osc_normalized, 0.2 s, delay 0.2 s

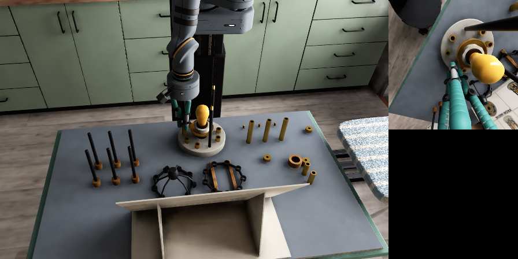R 430 -64 83, 1 0 -100, 9 100 0, 15. Base. Camera 1279 -61 863, -72 3 -69, 3 100 1

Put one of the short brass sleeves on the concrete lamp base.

[0.000, 0.000, 0.000, 0.000, 0.000, 0.000, 0.54, 0.000, 0.000, 0.000]
